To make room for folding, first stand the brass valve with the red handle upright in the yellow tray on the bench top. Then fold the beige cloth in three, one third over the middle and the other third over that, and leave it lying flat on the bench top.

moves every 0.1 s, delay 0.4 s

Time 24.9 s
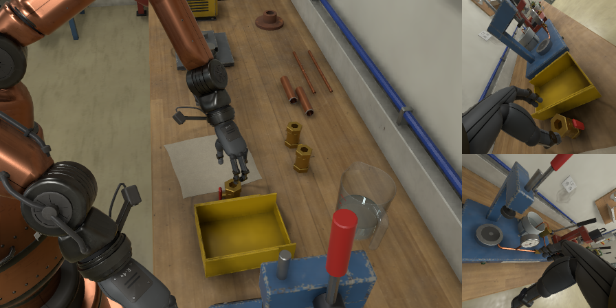C543 R475637315500600500581500441081t513490603i518589604m503590605r489590602e388554345 L499674422500600500442500581060t512497605i520425606m505424605r491466555e446568466

L503522502t500501500i500501500m500501500r500500501
L501518501
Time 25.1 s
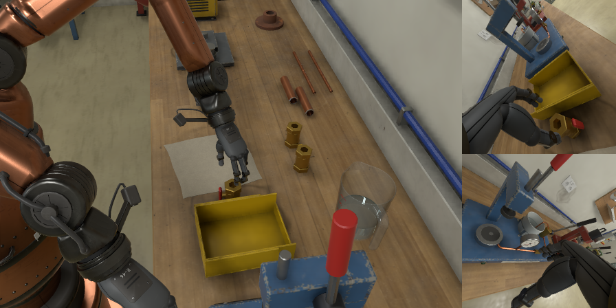C543 R475637315500600500581500441081t513490603i518589604m503590605r489590602e388554345 L500676422500600500442500581059t512496605i520425606m505425605r491466555e447569466

L500515500i500499500
L500514501m500499500
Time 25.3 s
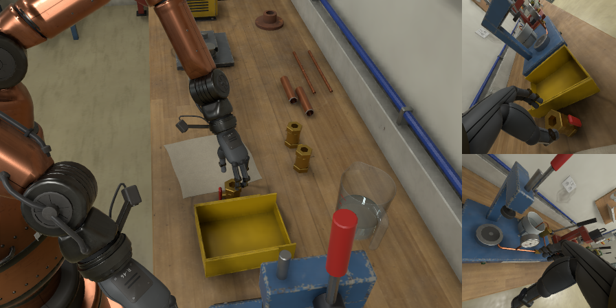C543 R475637315500600500581500441081t513490603i518589604m503590605r489590602e388554345 L501682423500600500442500581051t513492605i520427606m505428605r491466555e448574468

L500508500
hold
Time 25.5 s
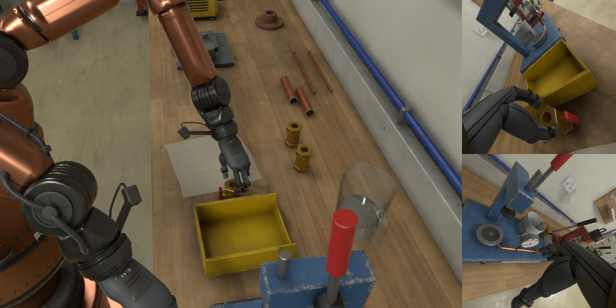C543 R475637315500600500581500441081t513490603i518589604m503590605r489590602e388554345 L501687423500600500442500581049t513490605i520429606m505429605r491466556e451580470

hold
hold
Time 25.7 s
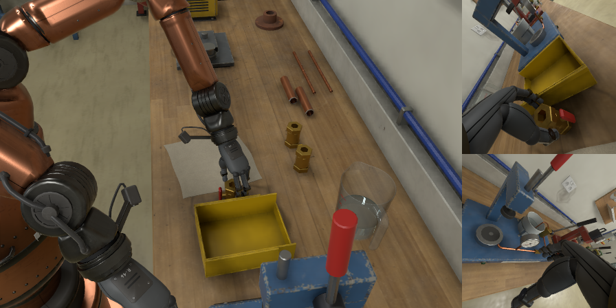C543 R475637315500600500581500441081t513490603i518589604m503590605r489590602e388554345 L501691423500600500442500581051t513492605i520428606m505429605r491466556e451584471

hold
Lt500489500i500511500m500512500
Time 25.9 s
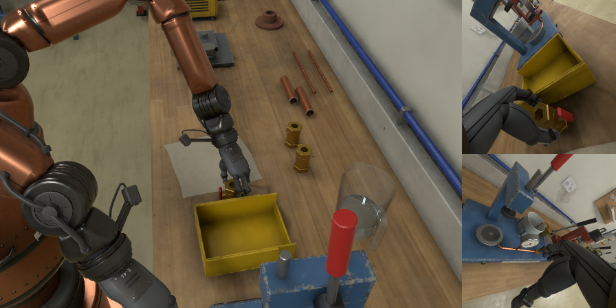C543 R475637315500600500581500441081t513490603i518589604m503590605r489590602e388554345 L501691423500600500442500581052t513492605i520428606m505429605r491466556e451584471

hold
Lt500489500i500511500m500512500
Lt500500499i500504499m500501499
Lt501488498i499505499m500505498r500500498
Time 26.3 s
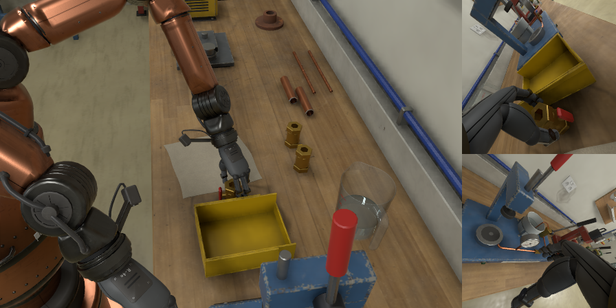C543 R475637315500600500581500441081t513490603i518589604m503590605r489590602e388554345 L501691423500600500442500581051t513492605i520429606m505429605r491466556e451584471

Lt502477494i499509497m500510496
Lt503469491i499512497m500513495r500500497
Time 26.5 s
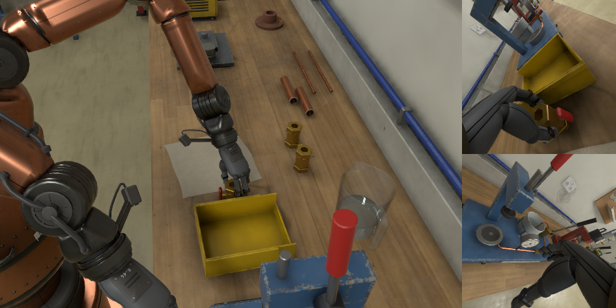C543 R475637315500600500581500441081t513490603i518589604m503590605r489590602e388554345 L501691423500600500442500581038t513487605i520436606m505436606r491466556e451584471

Lt502471492i499513497
Lt502471492i498515497m499515496r500500498
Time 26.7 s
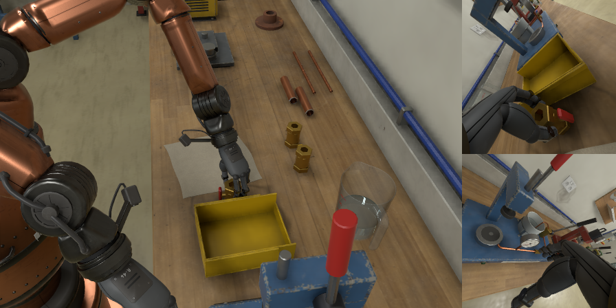C543 R475637315500600500581500441081t513490603i518589604m503590605r489590602e388554345 L501691423500600500442500581038t513488605i520437606m505437605r491466556e451584471

Lr500500498
Lr500500498
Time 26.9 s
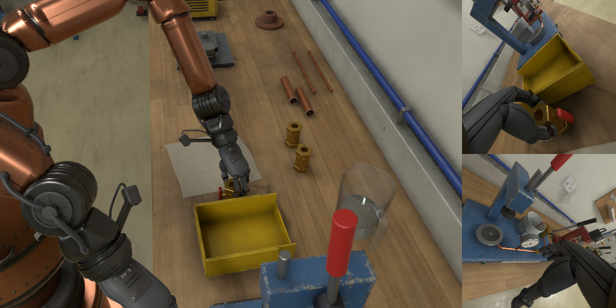C543 R475637315500600500581500441081t513490603i518589604m503590605r489590602e388554345 L501691423500600500442500581036t513486604i520437605m505437605r491466554e451585472

hold
Lt502471491m501515495r500500498
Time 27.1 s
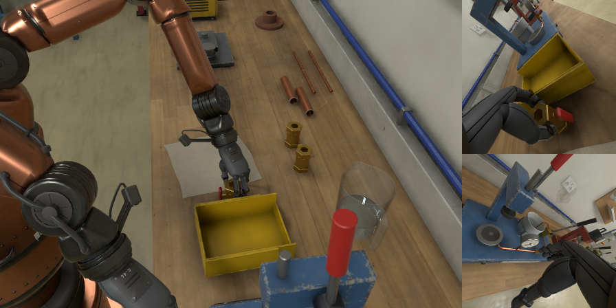C543 R475637315500600500581500441081t513490603i518589604m503590605r489590602e388554345 L501691423500600500442500581036t513485604i521438605m505437605r491466553e451585472

L500494500
L500483500
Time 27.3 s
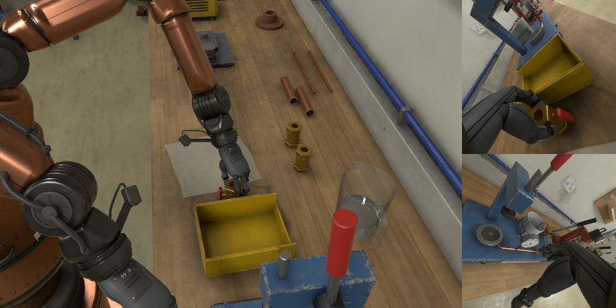C543 R475637315500600500581500441081t513490603i518589604m503590605r489590602e388554345 L501691423500600500442500581035t513486605i520438605m504437605r492466551e451585471

L499470500r500499498
L499457500
L500452496e487455476
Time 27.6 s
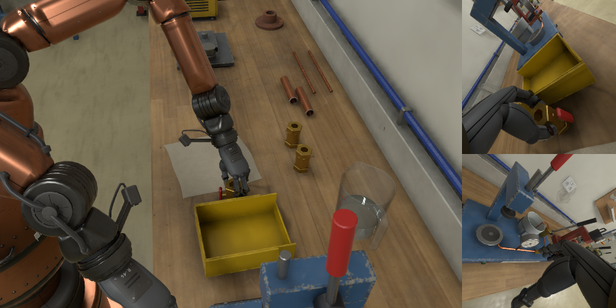C543 R475637315500600500581500441081t513490603i518589604m503590605r489590602e388554345 L501691423500600500442500581035t513486604i520438605m505437605r492466550e451584471

L502452489
L504463477r500499499
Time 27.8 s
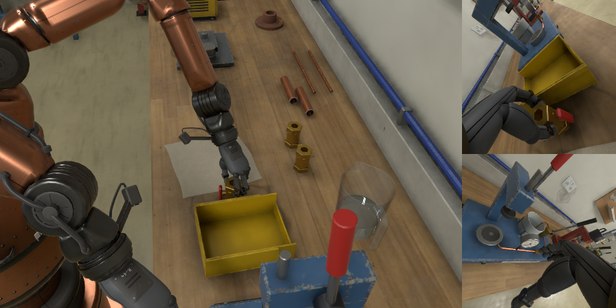C543 R475637315500600500581500441081t513490603i518589604m503590605r489590602e388554345 L501687423500600500442500581035t513486604i520438605m505437605r492466550e450578470

L506481462
L507495453
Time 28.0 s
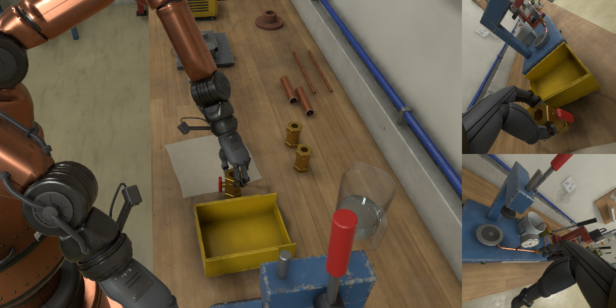C543 R475637315500600500581500441081t513490603i518589604m503590605r489590602e388554345 L501677423500600500442500581035t513485604i520438605m506437605r491465548e447568465

L508501450
L507512457
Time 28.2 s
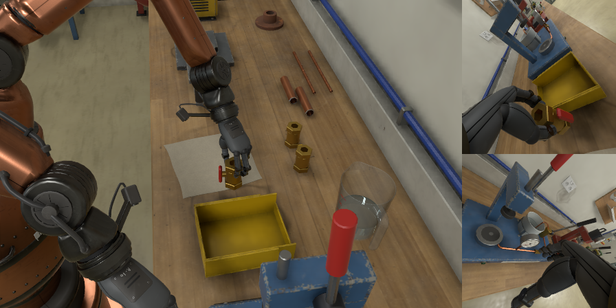C543 R475637315500600500581500441081t513490603i518589604m503590605r489590602e388554345 L502667420501600500442500581035t513486604i520438605m506437605r491465548e445561459

L504529470
L502540484
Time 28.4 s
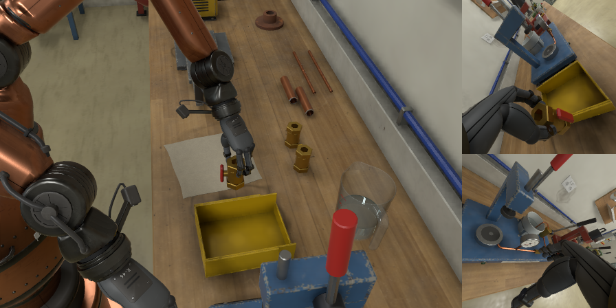C543 R475637315500600500581500441081t513490603i518589604m503590605r489590602e388554345 L504664410500600500442500581035t513485604i520438605m506437605r491464547e447561453

L501544495
L500537500
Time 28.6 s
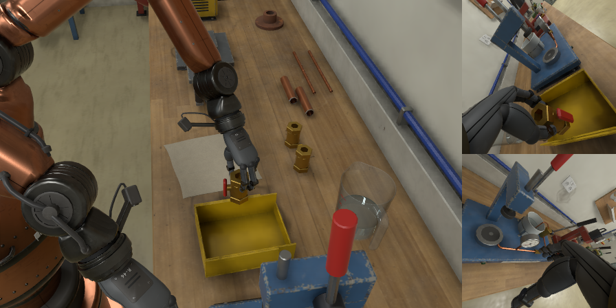C543 R475637315500600500581500441081t513490603i518589604m503590605r489590602e388554345 L505665399500600500442500582035t513485604i520438605m506437605r491464547e450564447

L499526501
L499514500
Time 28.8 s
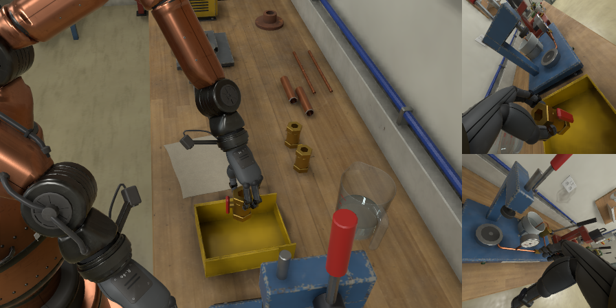C543 R475637315500600500581500441081t513490603i518589604m503590605r489590602e388554345 L506674394500600500442500581035t513485604i520438605m506437605r491464547e455572447

L500505500
hold
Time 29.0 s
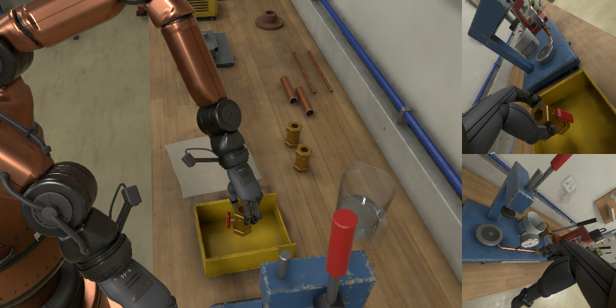C543 R475637315500600500581500441081t513490603i518589604m503590605r489590602e388554345 L506683393500600500442500581035t513485604i520438605m506437605r491464547e458581450

hold
hold
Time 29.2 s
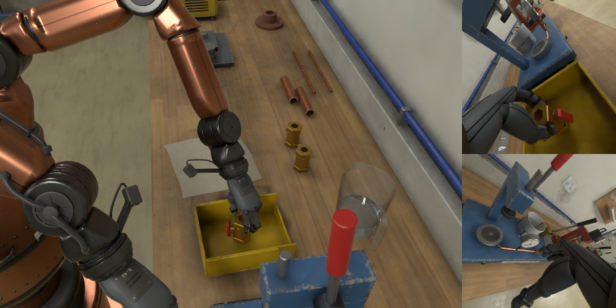C543 R475637315500600500581500441081t513490603i518589604m503590605r489590602e388554345 L506688394500600500442500581035t513485604i520438605m506437605r491464547e459585451

hold
hold
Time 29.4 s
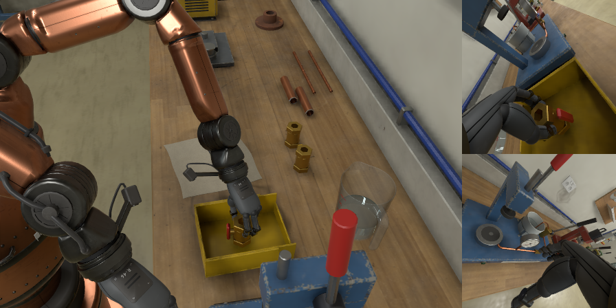C543 R475637315500600500581500441081t513490603i518589604m503590605r489590602e388554345 L507689393500600500442500581035t513485604i520438605m506437605r491464547e459585451

L498498500
hold
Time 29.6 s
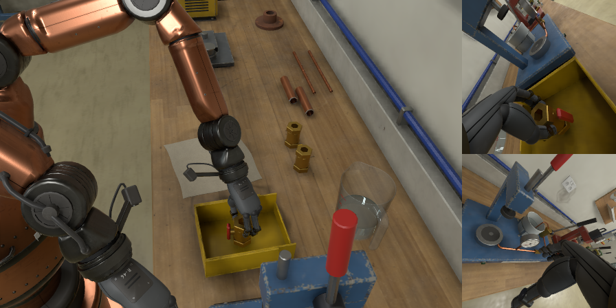C543 R475637315500600500581500441081t513490603i518589604m503590605r489590602e388554345 L507689393500600500442500581035t513485604i520438605m506437605r491464547e459585451

hold
hold
L500500500
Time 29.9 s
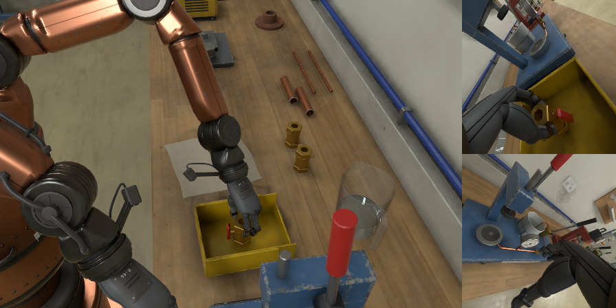C543 R475637315500600500581500441081t513490603i518589604m503590605r489590602e388554345 L506689393500600500442500581035t513485604i520438605m506437605r491464547e459585451

L500502500
L499504501
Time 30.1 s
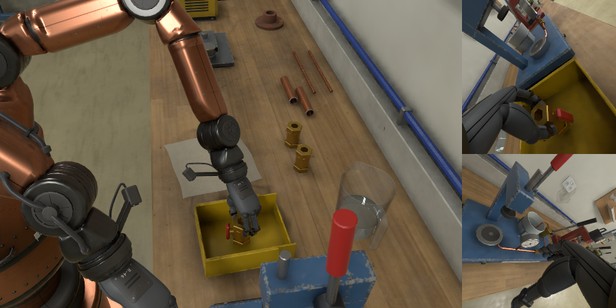C543 R475637315500600500581500441081t513490603i518589604m503590605r489590602e388554345 L506689393500600500442500581035t513485604i520438605m506437605r491464547e459585451

L499505501
L500504500
L500498500
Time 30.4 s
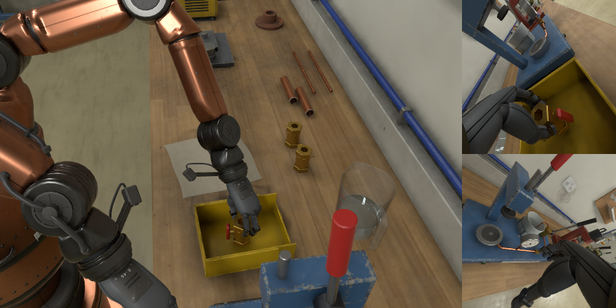C543 R475637315500600500581500441081t513490603i518589604m503590605r489590602e388554345 L506690393500600500442500581035t513485604i520438605m506437605r491464547e459586451

hold
hold
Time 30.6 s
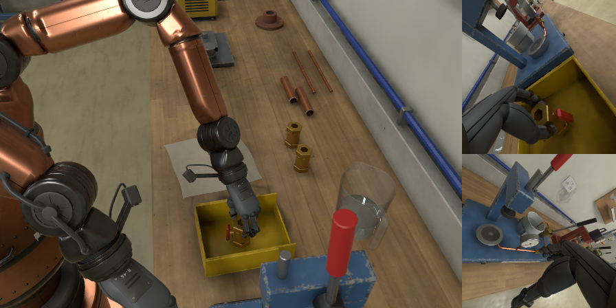C543 R475637315500600500581500441081t513490603i518589604m503590605r489590602e388554345 L506690394500600500442500581035t513486604i520438605m506437605r491464547e459587452

L499499500
hold
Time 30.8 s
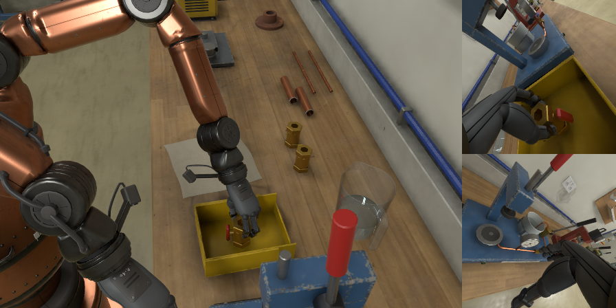C543 R475637315500600500581500441081t513490603i518589604m503590605r489590602e388554345 L506690394500600500442500581035t513486604i520438605m506437605r491464547e459587452

hold
L500500500t501483497i499508499m500509498
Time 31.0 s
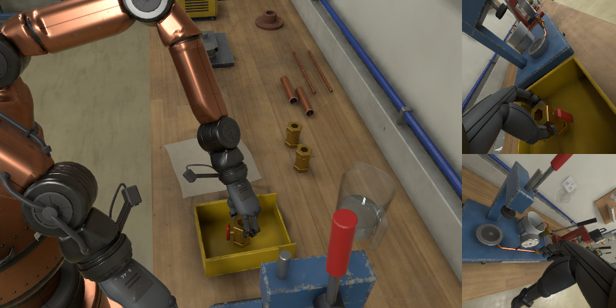C543 R475637315500600500581500441081t513490603i518589604m503590605r489590602e388554345 L506690394500600500442500581035t513486604i520438605m506437605r491464547e459587452

Lt500498500i500501500m500501500
Lt500502500i500498500m500498500
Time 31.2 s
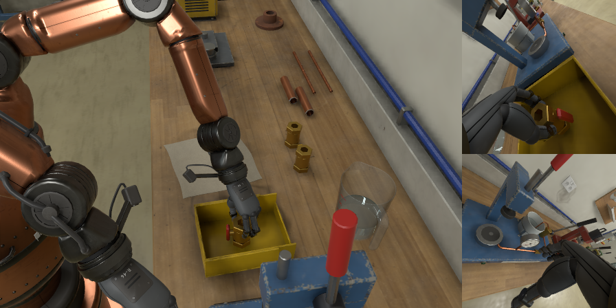C543 R475637315500600500581500441081t513490603i518589604m503590605r489590602e388554345 L506690394500600500442500581035t513486604i520438605m506437605r491464547e459587452

Lt500504500i500496500m500496500
Lt500508500i500491500m500491500r500501502
Li499492500r500501504
Lt500503500i499495500m500496500r500501504
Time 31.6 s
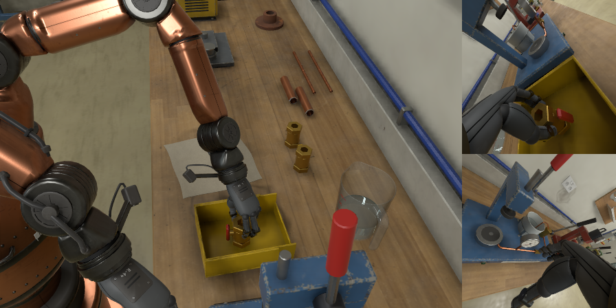C543 R475637315500600500581500441081t513490603i518589604m503590605r489590602e388554345 L506690394500600500442500581039t513488605i521437606m506436606r491464547e459587452

Lt500499500i500499500r500501505
Lr500501504
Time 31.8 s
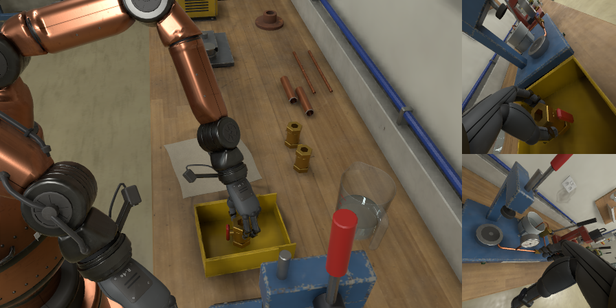C543 R475637315500600500581500441081t513490603i518589604m503590605r489590602e388554345 L506690394500600500442500581045t513490605i520434606m506433606r491464547e459587452

Lr500501504
hold
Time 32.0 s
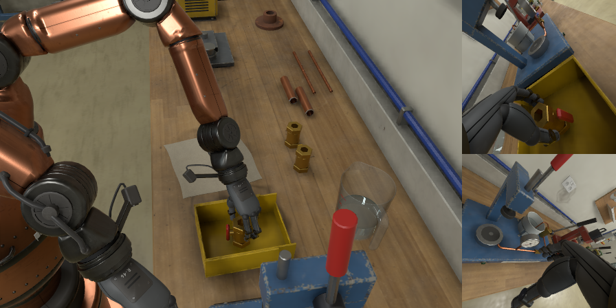C543 R475637315500600500581500441081t513490603i518589604m503590605r489590602e388554345 L506690394500600500442500581053t512494605i520429606m506428606r492465550e459587452

hold
L500488500
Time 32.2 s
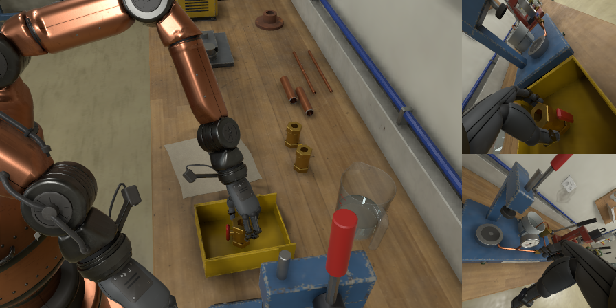C543 R475637315500600500581500441081t513490603i518589604m503590605r489590602e388554345 L506690394500600500442500581052t513493605i520429606m506428606r492466553e459587452

L499476500500502500500
L497465502500504500500
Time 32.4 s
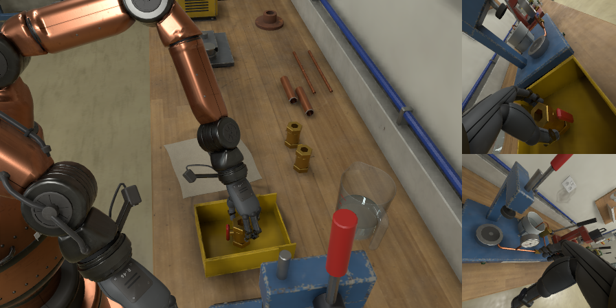C543 R475637315500600500581500441081t513490603i518589604m503590605r489590602e388554345 L506690394500600500442500581051t513493605i520429606m506429606r492467555e459587452

L494460507500505500500t500495500i500505500m500506500
L485469519500505501500t500489500i500511500m500512500
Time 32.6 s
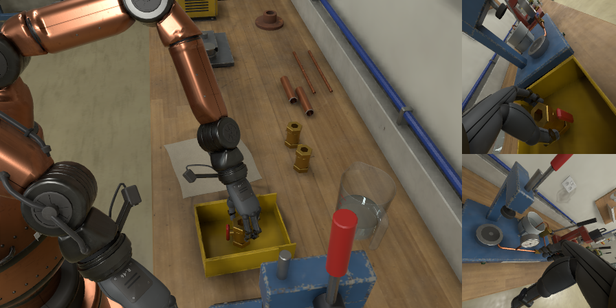C543 R475637315500600500581500441081t513490603i518589604m503590605r489590602e388554345 L506689394500600500442500581051t513492605i520429606m506429606r492467555e459585451

L475483531500506501500
L470495538500506500500t500496499i500506499m500506499
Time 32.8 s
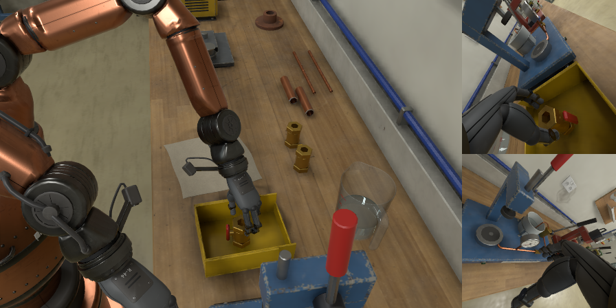C543 R475637315500600500581500441081t513490603i518589604m503590605r489590602e388554345 L506681394500600500444500583051t513492605i520429606m506429606r492467555e456578449

L468502539500505500500
L468507539500505500500t500496499i499504499m500503499
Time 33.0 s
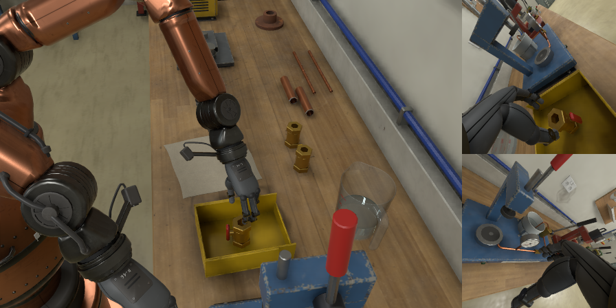C543 R475637315500600500581500441081t513490603i518589604m503590605r489590602e388554345 L503674397500600500448500585043t513489605i520433606m506434606r492467555e453570451

L469511538500505500500t500497500i500501500m500501500
L470518536499505501500t500494499i499503500m500503499r500500499e487510532
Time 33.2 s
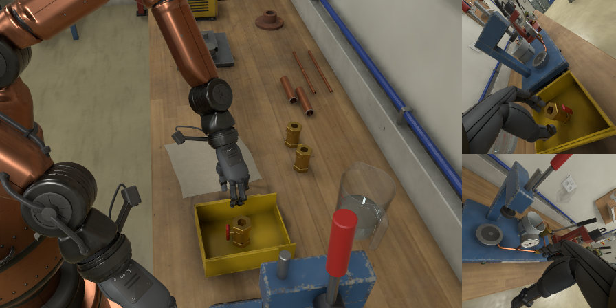C543 R475637315500600500581500441081t513490603i518589604m503590605r489590602e388554345 L496672406500600500452500588031t513483605i520439606m506440606r492467555e449568459

L472524533499505501500t500501500i500499500m500499500r500499500
L476528528500505500500t500501500
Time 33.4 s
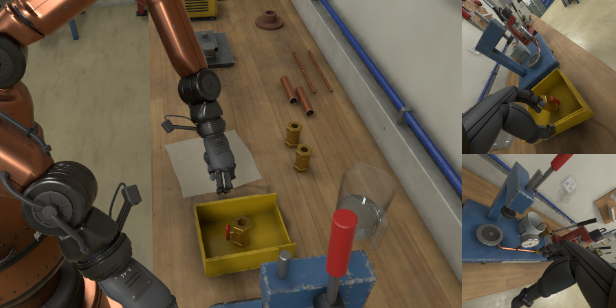C543 R475637315500600500581500441081t513490603i518589604m503590605r489590602e388554345 L489674414501600500455500589031t513483604i520440605m506440605r492467555e445568469

L480529524500505500500t500502501r500500501
L486523517
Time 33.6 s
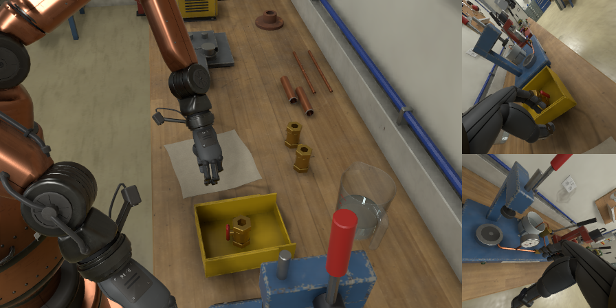C543 R475637315500600500581500441081t513490603i518589604m503590605r489590602e388554345 L483678422500600500458500591026t513480604i520441605m506441605r492467555e441570476

L491515511500502500500
L495507505
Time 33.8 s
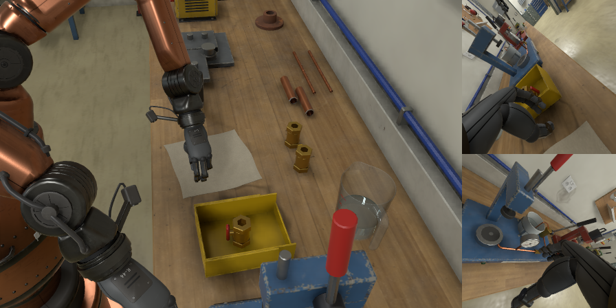C543 R475637315500600500581500441081t513490603i518589604m503590605r489590602e388554345 L477684429500600500462500592027t513481604i520441605m506441605r492466555e439575483

L498502502
hold
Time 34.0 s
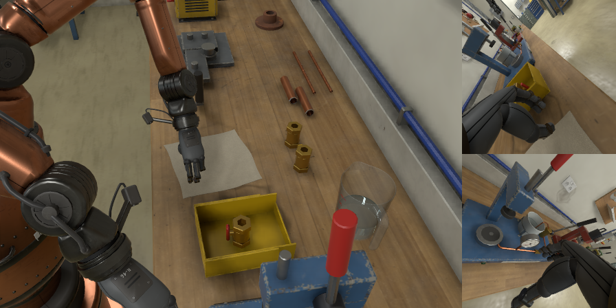C543 R475637315500600500581500441081t513490603i518589604m503590605r489590602e388554345 L474688432500600499464500593028t513481604i520441605m506441605r492466556e439577485

L500500500
hold
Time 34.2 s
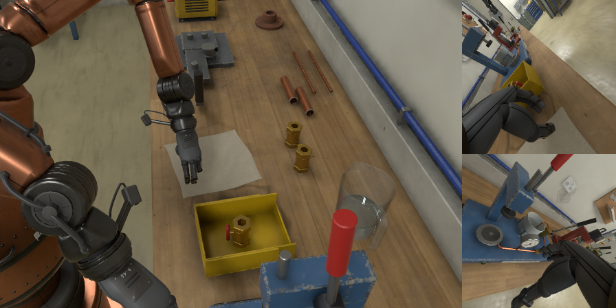C543 R475637315500600500581500441081t513490603i518589604m503590605r489590602e388554345 L473691434500600499465501594028t513481604i520441605m506441605r492466556e438581488

hold
L500505495501501501500
L501512489502501501500
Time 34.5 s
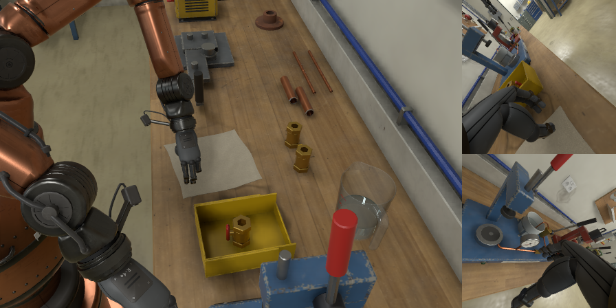C543 R475637315500600500581500441081t513490603i518589604m503590605r489590602e388554345 L473691434500600500465500594028t513481605i520441605m506441605r492466556e438581488

L501516487502501501500
L500517489502501500500
L500515493501501500500
